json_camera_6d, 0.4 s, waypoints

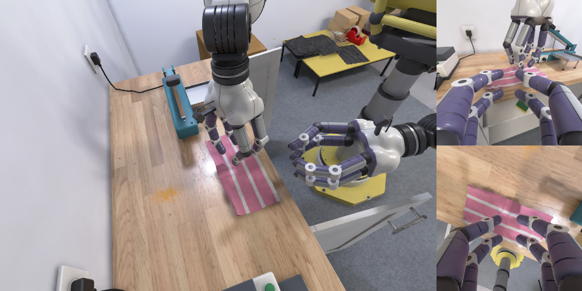R 53 10 661, 10 70 70, -64 -50 59, 36, tips 29 -31 235, 29 31 235, -29 31 235, -29 -31 235. L 229 39 610, -95 21 25, -2 -80 60, 28, tips 29 27 234, 29 -27 235, -29 -27 235, -29 27 235. Camera 1469, -8 -60 -79
{"right": {"position": [0.053, 0.010, 0.661], "rotation": [-0.765, 0.510, -0.395, -0.636, -0.498, 0.590], "gripper": 0.036, "thumb": [0.029, -0.031, 0.235], "index": [0.029, 0.031, 0.235], "middle": [-0.029, 0.031, 0.235], "ring": [-0.029, -0.031, 0.235]}, "left": {"position": [0.229, 0.039, 0.610], "rotation": [-0.321, -0.567, -0.758, -0.016, -0.797, 0.603], "gripper": 0.028, "thumb": [0.029, 0.027, 0.234], "index": [0.029, -0.027, 0.235], "middle": [-0.029, -0.027, 0.235], "ring": [-0.029, 0.027, 0.235]}}

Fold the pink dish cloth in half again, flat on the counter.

{"right": {"position": [0.061, 0.031, 0.647], "rotation": [-0.947, 0.296, -0.127, -0.311, -0.741, 0.596], "gripper": 0.036, "thumb": [0.029, -0.031, 0.235], "index": [0.029, 0.031, 0.235], "middle": [-0.029, 0.031, 0.235], "ring": [-0.029, -0.031, 0.235]}, "left": {"position": [0.229, 0.039, 0.610], "rotation": [-0.321, -0.568, -0.758, -0.015, -0.797, 0.604], "gripper": 0.028, "thumb": [0.029, 0.027, 0.234], "index": [0.029, -0.027, 0.234], "middle": [-0.029, -0.027, 0.235], "ring": [-0.029, 0.028, 0.235]}}
